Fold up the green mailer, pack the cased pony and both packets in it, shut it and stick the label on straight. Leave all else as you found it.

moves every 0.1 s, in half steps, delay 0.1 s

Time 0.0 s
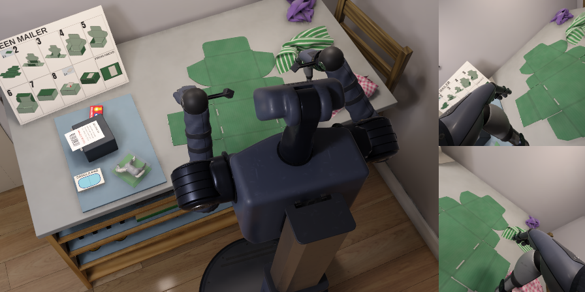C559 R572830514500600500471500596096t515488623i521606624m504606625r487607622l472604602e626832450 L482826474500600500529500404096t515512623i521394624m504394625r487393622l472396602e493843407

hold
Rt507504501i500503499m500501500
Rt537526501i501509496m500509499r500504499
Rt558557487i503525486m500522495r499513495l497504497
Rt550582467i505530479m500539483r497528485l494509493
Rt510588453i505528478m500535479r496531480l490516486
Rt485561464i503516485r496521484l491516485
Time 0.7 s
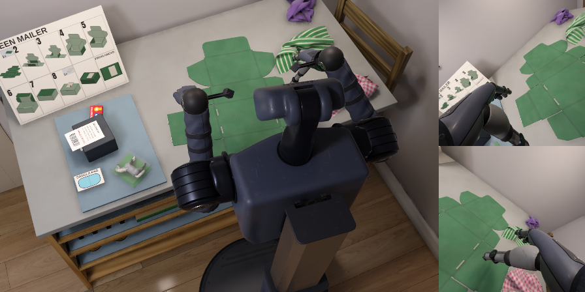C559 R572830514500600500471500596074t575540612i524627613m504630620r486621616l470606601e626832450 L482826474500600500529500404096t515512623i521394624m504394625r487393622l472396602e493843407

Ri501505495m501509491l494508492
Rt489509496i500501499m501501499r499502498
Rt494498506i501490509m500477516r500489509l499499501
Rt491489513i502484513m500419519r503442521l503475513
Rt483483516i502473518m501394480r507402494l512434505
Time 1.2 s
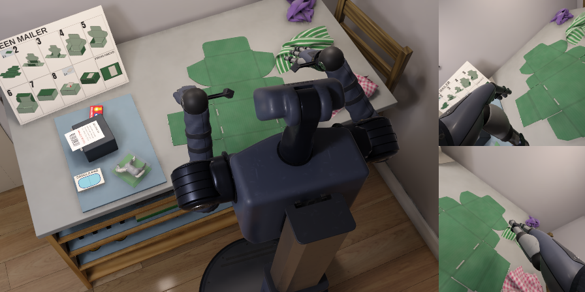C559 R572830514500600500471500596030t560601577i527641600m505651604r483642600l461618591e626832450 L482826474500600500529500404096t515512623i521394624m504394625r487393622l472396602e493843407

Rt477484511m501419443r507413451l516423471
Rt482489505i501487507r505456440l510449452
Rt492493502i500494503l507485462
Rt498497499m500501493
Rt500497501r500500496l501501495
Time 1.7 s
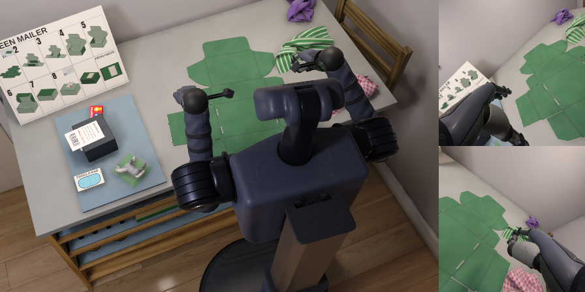C559 R572830514500600500471500596000t533581594i529612621m505540567r490537562l477536560e626832450 L482826474500600500529500404096t515512623i521394624m504394625r487393622l472396602e493843407

Rt499498500r500500498l501500498 Lt507496501i500497499m500499500
Rl500500498 Lt537473501i501491496m500491499r500496499
Rl500500498 Lt558443487i503475486m500478495r498487495l497496497
Lt550418467i505470479m500461483r496472485l494491493
Rl500501499 Lt510413453i505470475m500465479r496469480l490484486
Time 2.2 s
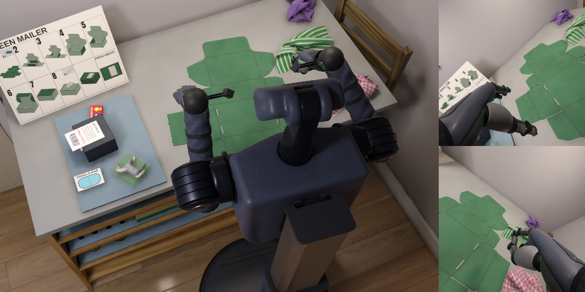C559 R572830514500600500471500596000t533578594i529610621m505540564r490538559l478537555e626832450 L482826474500600500529500404089t552488624i522385620m504383624r487388620l471395602e493843407

Lt485439464i503484485r497479484l491484485
Lt480469481i501495495m501491491l494492492
Lt489490495i501500499m501499499
Lt496503506i501510509m500523516r500512510l499501501
Lt491511513i502516513m500581519r503560521l503526513
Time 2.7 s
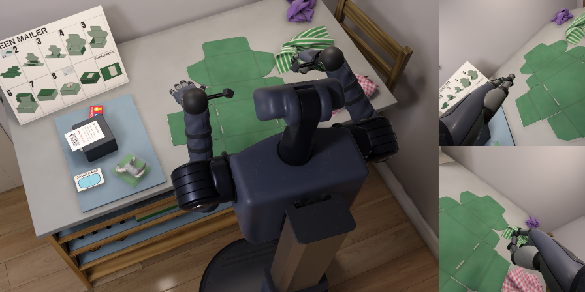C559 R572830514500600500471500596000t532578594i529610621m505540564r490538559l478538554e626832450 L482826474500600500529500404032t561400576i527358600m504347603r483358600l462381590e493843407

Lt483517516i502525516m501607480r507598493l512567505
Lt476518514i501519510m501581443r507586451l516577471
Lt482510505i501511505m501532445r505543440l510550452
Lt491505501i500505501r501507463l506515463
Lt497502498i501499498m500499493l503500487
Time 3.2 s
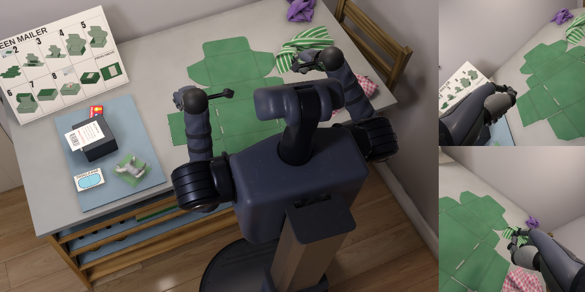C559 R572830514500600500471500596000t532578594i529610621m505540564r490538559l478538554e626832450 L482826474500600500529500404000t535419596i528392623m505460571r490463571l476463571e493843407

Lt500500498i501497498r500500496l501499495
R500498497502492501500 L494500498501508498500t500501499i501496497l501499496e484502494
R499496492503480503500 L489500494503520500500t500501500i500496497r500500499e459504487
R499496486503472503500 L484500492506528499500i500496497e443506481
R498496483503468505500 L479502491507532498500i500496497l500500499e437504476
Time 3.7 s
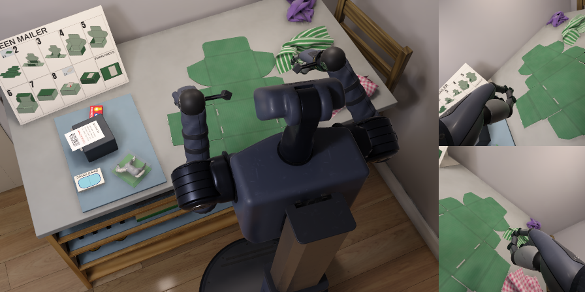C559 R572830514499600501467499594000t532578594i529610621m505540564r490538559l478538554e628832449 L482826474500600501525500403000t533421595i529394624m505460564r490463558l478463556e489843406

R501496483503464505500 L476502491505536497500i501496497e433500474
R501496483503464505500 L476502491504536498500i501496497e433496471
R503496484503464505500 L476502491506536499500i501496497e433494468
R500496484503464505500 L478502489507536498500i500496497e433492465
R500498484503466503500 L478502489505536497500i500496497e433488465
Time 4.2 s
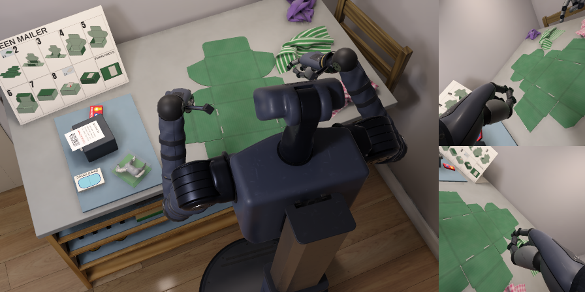C559 R572829509494600503437494577000t532578594i529610621m505540564r490538559l478538554e635831445 L475826472502600506490506401000t533422595i528394624m505460564r490463558l478463554e471843399

R500498484502466504500 L476502491505536497500i500496497e434484467
R503496484503464505500 L476502491505536497500i501496497e437480466
R503496484503464505500 L478502492504534498500i501496497e439476468
R501496486503464505500 L478500492506534499500i501496497e449478474
R499496486503464505500 L479500491507536498500
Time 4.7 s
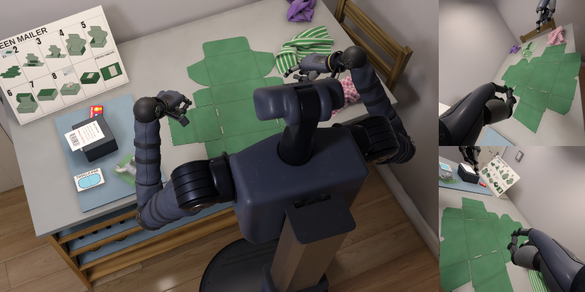C559 R572828505490599504417489555000t532578594i529610621m505540564r490538559l478538554e640829444 L470827470506599509461510408000t533422595i528394624m505460564r490463558l478463554e453838390

R499496486503464505500 L478500489505536497500i500496497
R500496484505466504500 L478500492505534497500i500496497
R500498484503468503500 L479502493504532498500e474484494
R500498487502472504500 L484502494504528498500i501496497e465478489
R499498492500482503500 L488502495503518500500i501496497e469480487
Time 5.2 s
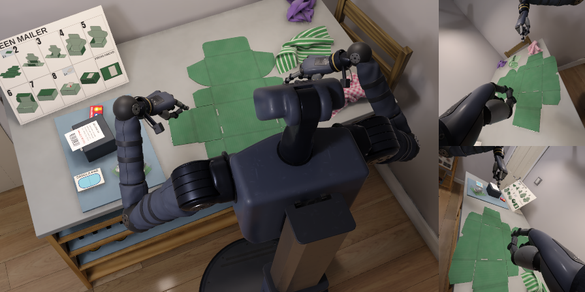C559 R571827501484599504404484522000t532578594i529610621m505540564r490538559l478538554e642827445 L464827467512599511432516428000t533422595i528394624m505460564r490463558l478463554e445834387

Li501496497
hold
R503500500500500500500
hold
R500500500
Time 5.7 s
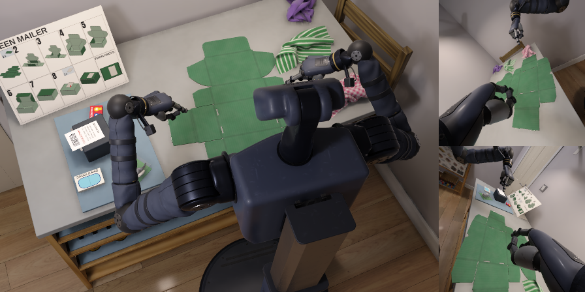C559 R571826500483598502403483514000t532578594i529610621m505540564r490538559l478538554e642826445 L463827467513599511427517434000t533422595i528394624m505460564r490463558l478463554e441832386

B500500503
B500500511
B500500522
R497500500 L498498499 B500500533
L497500497 B500500543
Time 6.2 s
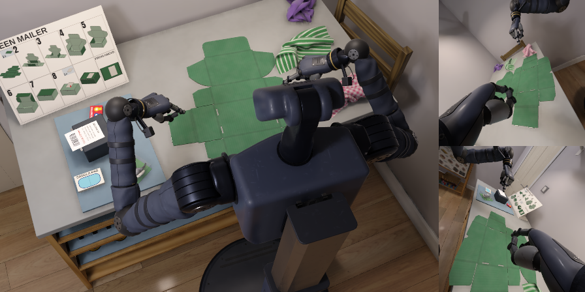C559 R568827500483598502402482511000t532578594i529610621m505540564r490538559l478538554e640826448 L460827464512599512429517432000t533422595i528394624m505460564r490463558l478463554e441832383

L497500497 B500500552
R498500499 B500500560
B500500567
R498498499 B500500572
L498500499 B500500576
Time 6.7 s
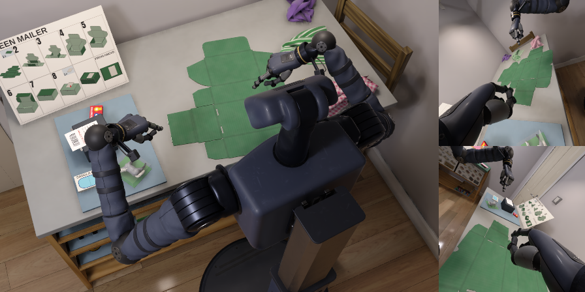C559 R543827502483598498402483491000t532578594i529610621m505540564r490538559l478538554e624826465 L444827444510599514444517419000t533422595i528394624m505460564r490463558l478463554e442832361

R498500499 B500500579
R498500499500498500500 B500500581
B500500580
B500500578
B500500574
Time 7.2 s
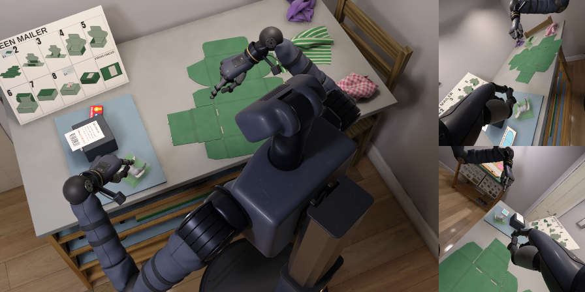C559 R507826494484598493409483462000t532578594i529610621m505540564r490538559l478538554e595826483 L429827411505599516470517406000t533422595i528394624m505460564r490463558l478463554e452832330

R503500500 B500500569
B500500563
B500500556
R502500501 B500500547
B500500537
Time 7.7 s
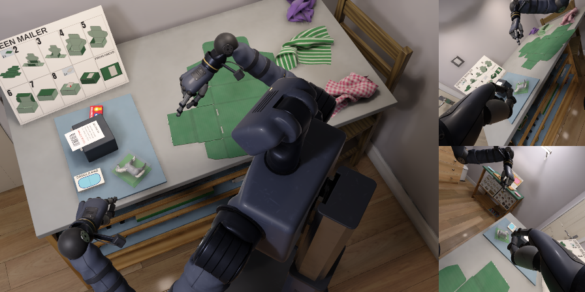C559 R479826480486598489421483441000t532578594i529610621m505540564r490538559l478538554e568826491 L425827380501599517494517402000t533422595i528394624m505460564r490463558l478463554e467832308

L500500503 B500500526
R502500501500502500500 B500500516
R503500503 L502498504 B498500506
B488500500
B473500499
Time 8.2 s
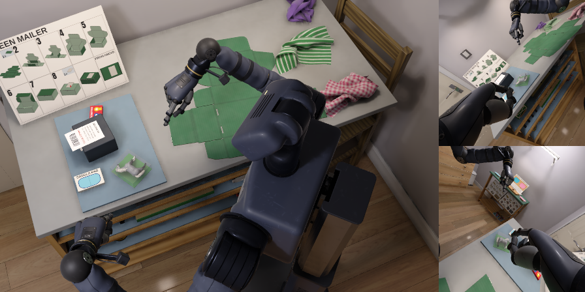C559 R471827473487599489426483435000t532578594i529610621m505540564r490538559l478538554e558826492 L425827369500599517503517402000t533422595i528394624m505460564r490463558l478463554e473832301

B459500499
L511494493 B451500500
B450500500
B458500500
B472500500
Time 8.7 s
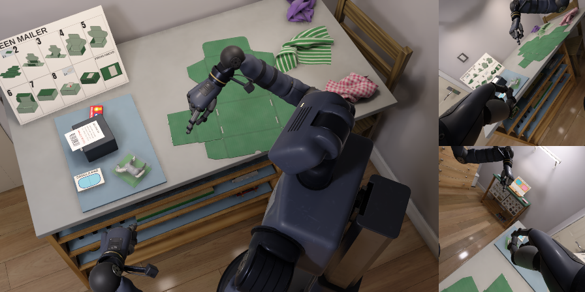C559 R491826465487598489426483435000t532578594i529610621m505540564r490538559l478538554e578826484 L445827361499599517503517402000t533422595i528394624m505460564r490463558l478463554e492831293

B488500499
B498500493
B501500483
B501500470
L506498502500502500500 B501500459
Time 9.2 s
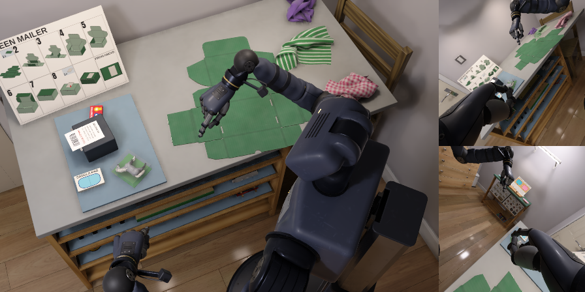C559 R499827464487599489425483437000t532578594i529610621m505540564r490538559l478538554e587826481 L451827361500599517501517401000t533422595i528394624m505460564r490463558l478463554e497832291

R506498502 B500500449
L500500503 B500500441
B500500434
L499500502 B500500428
R503500500 B500500424
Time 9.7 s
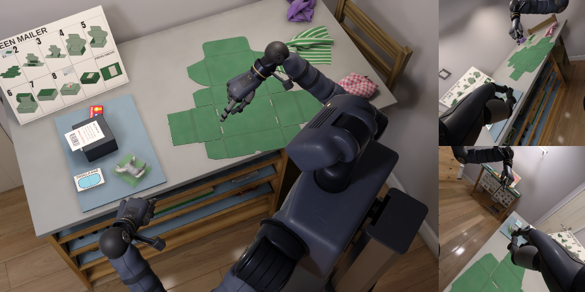C559 R520826477485599492414483452000t532578594i529610621m505540564r490538559l478538554e609826476 L452827385504599517481517403000t533422595i528394624m505460564r490463558l478463554e484831308

B500500421
B500500421
B500500422
B500500425
B500500430
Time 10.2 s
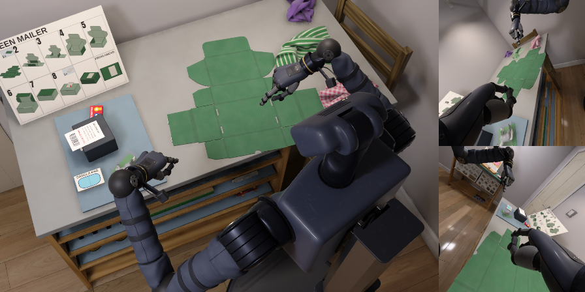C559 R554827489483598496404483479000t532578594i529610621m505540564r490538559l478538554e639826462 L463827420508599515454517413000t533422595i528394624m505460564r490463558l478463554e471831337

B500500436
B500500444
B500500453
B500500464
R497500500 B500500475
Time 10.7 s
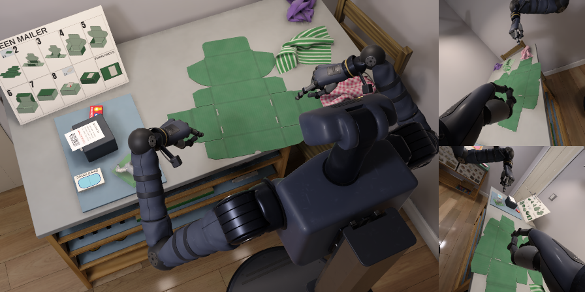C559 R582827490483598500402483502000t532578594i529610621m505540564r490538559l478538554e659826445 L478827444511599513435517426000t533422595i528394624m505460564r490463558l478463554e467831361

L497500497 B500500487
R496500499
hold
hold
L501500498
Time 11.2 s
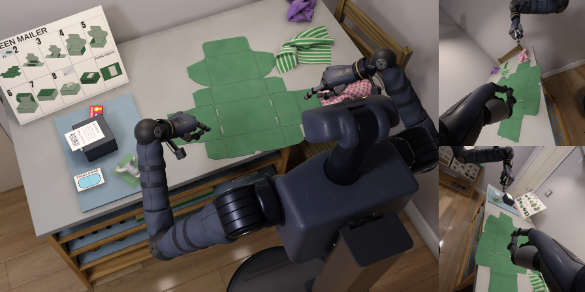C559 R588827490483598501402483506000t532578594i529610621m505540564r490538559l478538554e662826441 L482827448512599512432517429000t533422595i528394624m505460564r490463558l478463554e467831366

hold
hold
hold
R500504500 L500504500
R500516500e500516500 L500516500e500516500
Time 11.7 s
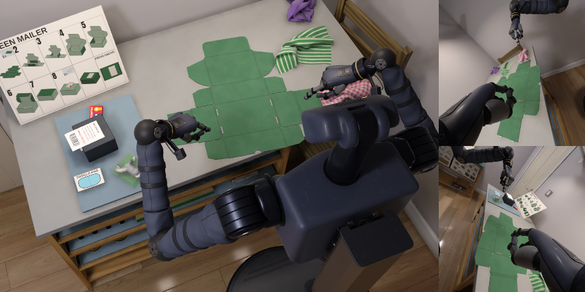C559 R587827490483598501402483506000t532578594i529610621m505540564r490538559l478538554e662826441 L482827448512599512432517429000t533422595i528394624m505460564r490463558l478463554e467831366

R500532500e500534500 L500532500e500534500
R500546500e500544497 L500546500e501544498
R500550500e501544496 L500550500e504544495
R500548500e501544496 L500548500e503542497
R500542500e500542500 L500542500e500542500
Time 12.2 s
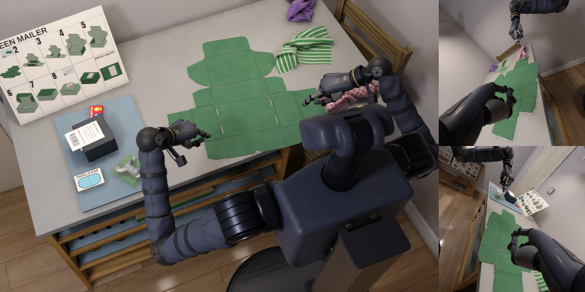C559 R587837490483598501402483506000t532578594i529610621m505540564r490538559l478538554e662835440 L482838448512599512432517429000t533422595i528394624m505460564r490463558l478463554e467840365

R500540500e500542500 L500540500e499542502
R500540500e502542501 L500540500e499542502
R500532500e501540506 L500532500e496540505
R500518500e499526507 L500518500e495526506
hold
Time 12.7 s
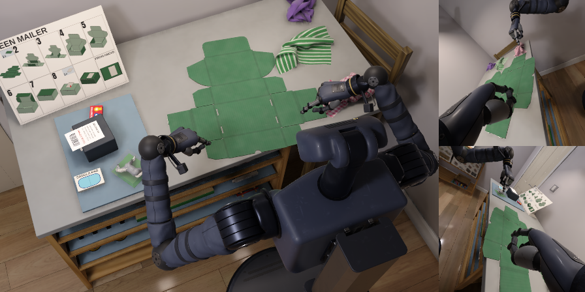C559 R587847490483598501402483506000t532578594i529610621m505540564r490538559l478538554e662846441 L482848448512599512432517429000t533422595i528394624m505460564r490463558l478463554e467851366

hold
hold
hold
R492508519501504498500 L498506522500496500500
R486514543503510497500 L496514546500490500500
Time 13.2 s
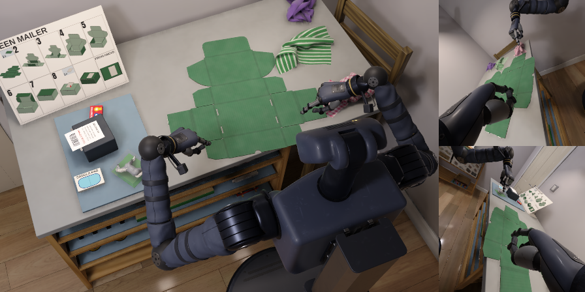C559 R587847490483599501402483507000t532578594i529610621m505540564r490538559l478538554e662847441 L482848449512599512432517429000t533422595i528394624m505460564r490463558l478463554e467852366

R481522567504514498500 L493522572500484500500
R478528580505518497500 L492526589500480500500
R473534589505520497500 L490528598500478500500
R469538594507522495500 L488528599499476502500e522500565
R467538597508522496500 L487530601500476503500e525498567
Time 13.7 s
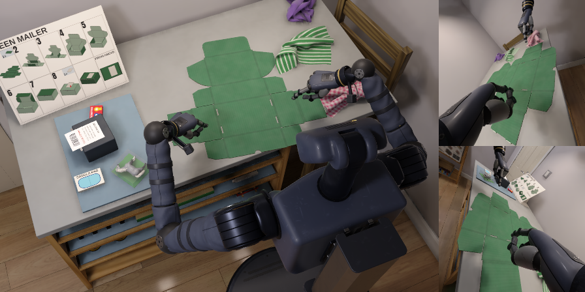C559 R582855510487599507403486521000t532578594i529610621m505540564r490538559l478538554e655847448 L480854470510599513445516418000t533422595i528394624m505460564r490463558l478463554e469852378

R466534599508522496500 L489530605502476501500e526494566
R470532600508522496500 L492532605502476501500e526490566
R473532599508522496500 L493532603502476501500e529486565
R475532591507520495500 L492532602502476501500e531482567
R477528579507518495500 L493528600502476501500
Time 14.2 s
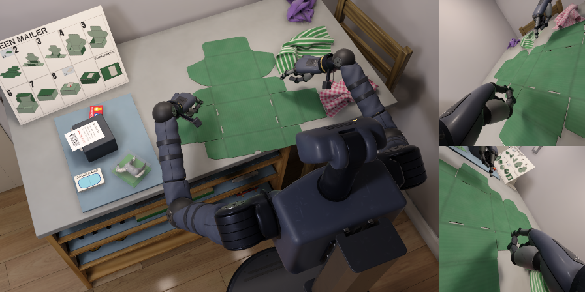C559 R574864537493599514409488538000t532578594i529610621m505540564r490538559l478538554e640845458 L477863498507599514464516408000t533422595i528394624m505460564r490463558l478463554e476849397

R481522564507514498500 L494526593502476501500
R486514545507510498500 L491522583502480501500e504464552
R493506525504506498500 L491518565502484504500e490462538
R496502507 L489512545503488503500e488468527
L495506525502494501500e494482513
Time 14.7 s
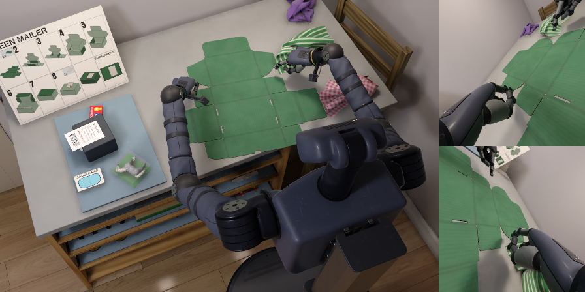C559 R570868549497598518412489546000t532578594i529610621m505540564r490538559l478538554e631841464 L475869518504599514479515403000t533422595i528394624m505460564r490463558l478463554e479841412

hold
hold
hold
R496512502 L499520504
R493526505 L500540510
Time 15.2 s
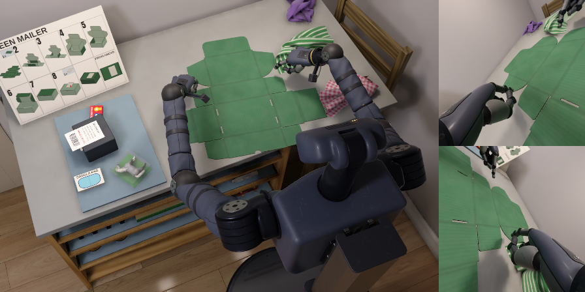C559 R570868550497598518412488546000t532578594i529610621m505540564r490538559l478538554e631841464 L474870522503599515481515403000t533422595i528394624m505460564r490463558l478463554e479838414

R493534505 L501550508
R496534505 L499544504
R499530502 L500526500
R498526499 L503510497i500497498
R489516494 L511508499i500497497
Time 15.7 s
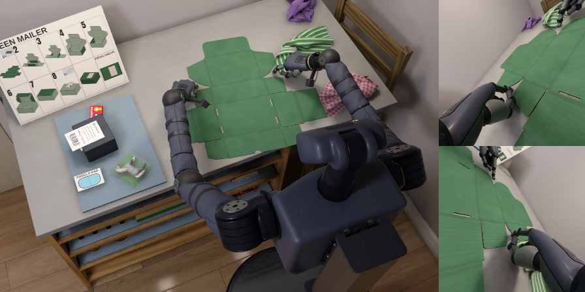C559 R569877550497598518412488546000t532578594i529610621m505540564r490538559l478538554e629842464 L474879523503599516481516403000t533422595i528393624m505460564r490463558l478463554e481839415

R480506489 L521506499i501497497
R471500484 L526506493i501498497
R470498480500498500500 L520504488498502499500i501499498
R476498483500496500500 L506502484500504500500
R482500488500492500500 L491502480500508500500i501504500
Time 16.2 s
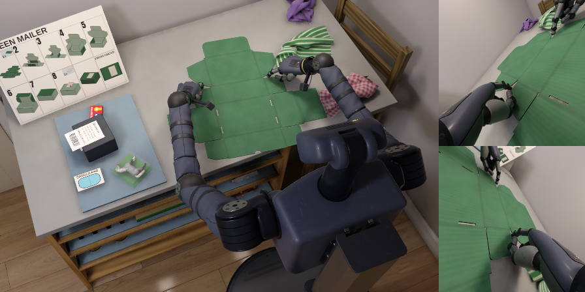C559 R563878547496598518412488546000t532578594i528610621m505540564r490538559l478538554e627844462 L479880521503599516481516403000t533422595i528388619m505460564r490463558l478463554e482842413

R486500486500490500500 L483502473499510502500
R485500480500488500500i501500500 L480500465498512499500i501503501
R489502470500486500500 L481500454498514499500i500501501
R492502462500486500500 L486500445500514500500
R498502455498486499500 L494498435500514500500i500502501
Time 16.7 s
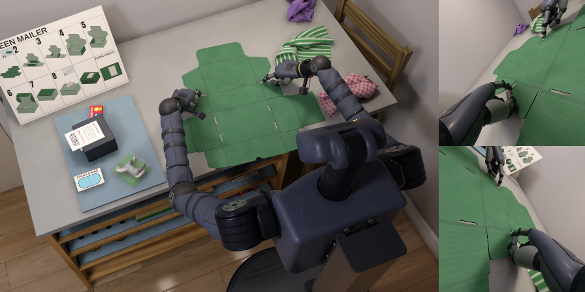C559 R559878541494598518408488536000t532578594i528610621m505540564r490538559l478538554e627845461 L475880512505599515471516406000t533422595i529389619m505460564r490463558l478463554e477844407

R502500450498486499500i501499500 L499498429498514499500i500502502
R505502447500486500500 L503500427497514500500i500503502
R508502447500486500500i501498500 L506500430499514502500
R509502451498488499500 L508500437500512500500
R511502458498492499500e519514477 L510502446498508499500i499503502
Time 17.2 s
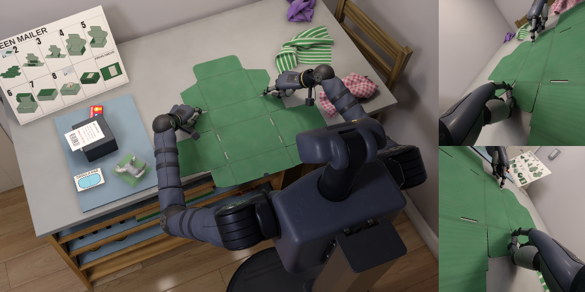C559 R560878528492598517404488525000t532578594i529611621m505540564r490538559l478538554e633849455 L475879493506599515459516410000t533422595i529390621m505460564r490463558l478463554e472850391

R507502469500494500500i501497501 L509504461498506499500i499504502
R505502481 L506502474i500503502
R502502491498498499500i501498501 L502502488
Ri501498501
Ri501497502 Li501502501
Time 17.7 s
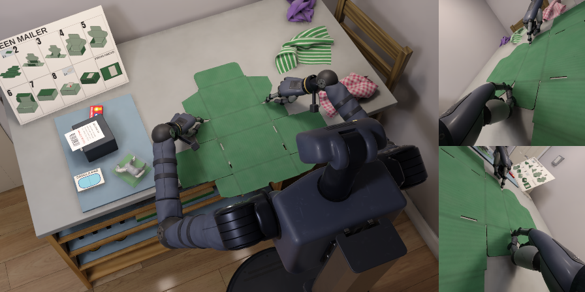C559 R562878522492598517403488521000t532578594i529610621m505540564r490538559l478538554e637852451 L477879486507599515456516411000t533422595i528390622m505460564r490463558l478463554e470851382

Li501503501
R502498501i501498501 L500500500
R503482503 L497480500
R512462505500498500500i500499500 L495460496499502502500
R537458505494490501500i499501500 L510456472500510503500i500500499
R565466499489480504500i499502499 L530470442500518503500i500498499
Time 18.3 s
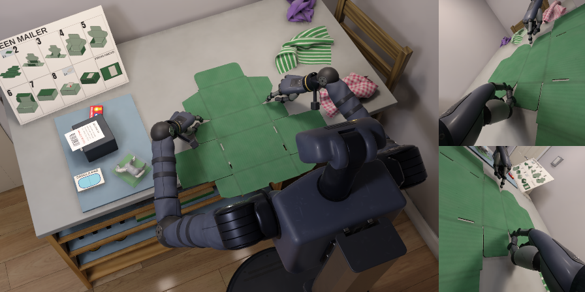C559 R562874522491598516403488521000t532578594i530607622m505540564r490538559l478538554e638851452 L476875485507599514456516412000t533422595i529392623m505460564r490463558l478463554e468850382

R585480495485474506500 L545484420500522503500
R594496489482472506500 L552492411502526504500
R591504490481472505500i500501500 L556496406501528506500e496506427
R583506490483474504500 L556498406499526504500
R566504492486480504500 L555498408499526504500
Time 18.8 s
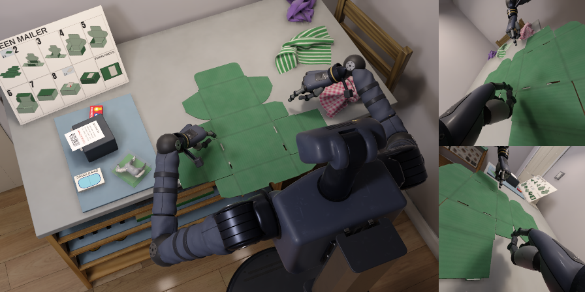C559 R584870520485599501401485500000t532578594i529610621m505540564r490538559l478538554e649844455 L487870465505599514438515423000t533422595i529390621m505460564r490463558l478463554e465851366

R548504495490484502500 L554500409500526503500
R525500498 L553500407500526503500
R508500499497498500500 L553502407500526503500e499486432
L551502413499526504500e502486437
L546502422500524503500
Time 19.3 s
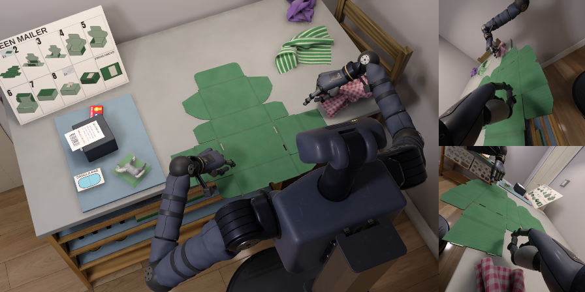C559 R594871518483598492402482490000t532578594i529610622m505540564r490538559l478538554e653842456 L502870440505599514421512440000t533422595i529390621m505460564r490463558l478463554e464848347

L535502438500518503500
L526500456499512502500
L512500479
L505500494500502500500
hold
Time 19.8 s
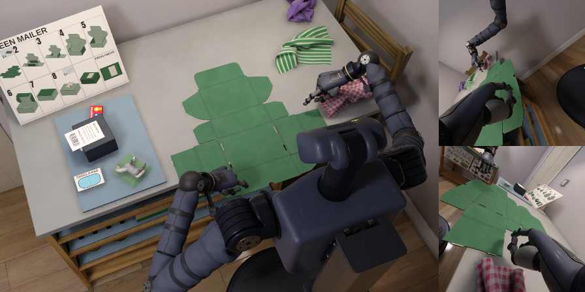C559 R594871518483598491402482490000t532578594i529610622m505540564r490538559l478538554e652841456 L510870425504599514413510452000t533422595i529390621m505460564r490463558l478463554e464844337

hold
hold
Rt505503500i500506497m500499505r500500501
Rt515509497i499517490m500505536r500497516l501497504
Rt520516491i498523485m499549561r498520552l497505532
Rt518520484i498523483m499599541r493574557l488539550
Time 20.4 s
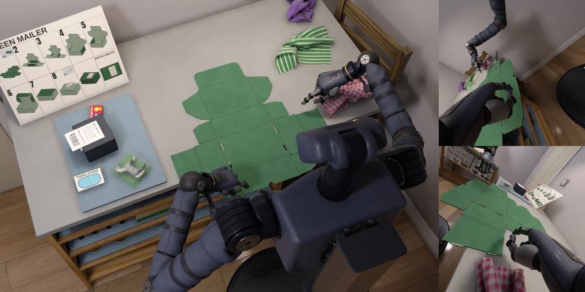C559 R594871518483598491402482490000t543583594i528621615m506539587r490534569l478535557e652841456 L510870425504599514413510452000t533422595i529390621m505460564r490463558l478463554e464844337

Rt510518481m499600505r493606521l486580530
Rt502511487i499508492m501566477r495586487l485580499
Rt498506493i500505494l489546482
Rt498501499m500510491r499511490l497514488
Rt499500501m500503496r499504496l499503496
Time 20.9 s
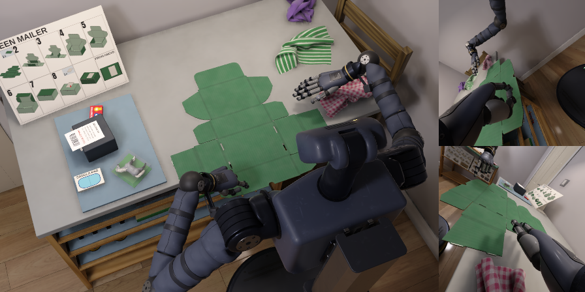C559 R594871518483598491402482490028t556604574i527642598m505651605r483642600l461620589e652841456 L510870425504599514413510452000t533422595i529390621m505460564r490463558l478463554e464844337

Rt500500501l499503497 Lt504498500i499494497m500501505r500500501
Rr500501499 Lt514491496i499485492m500496534r500503515l500501504
Lt520484490i498473482m499454561r498482551l497495532
Rt501500500 Lt518480483i498474480m499395538r494428558l488460550
Rt499500500 Lt510482480i498483485m499393501r493396525l486419529
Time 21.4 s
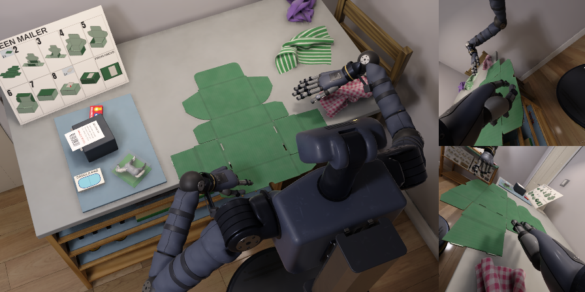C559 R594871518483598491402482490029t556604575i527643597m504653602r482645597l460623585e652841456 L510870425504599514413510452000t550411590i528369609m504439618r489460595l474465575e464844337

Rt500500499 Lt501489487i499492492r495416492l485421499
Rt500501500 Ll490458485
Rt499501500 Lt499499500m500494494r499490492
R498502499 L500504500i500499498m500498498r499493493l498495494
R498518499t501500500 L498520499t500500501r499494494
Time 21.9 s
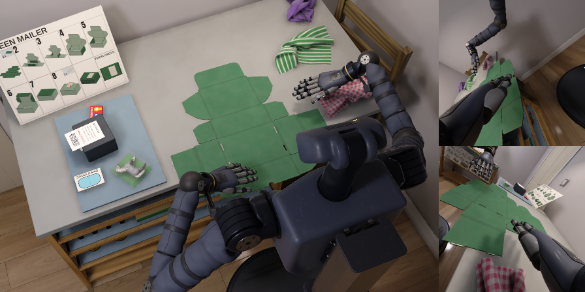C559 R594871518483598491402482490029t557604574i527643597m504653602r482645597l460623585e652841456 L510870425504599514413510452029t555396574i526356597m504348603r483361603l462382590e464844337

R500536497 L500536497l499496496
R500548497 L500544497i500499498
R498554499t499500500 L498544499t500500499
R497548497 L498544499
R497534497 L498544499e516510493
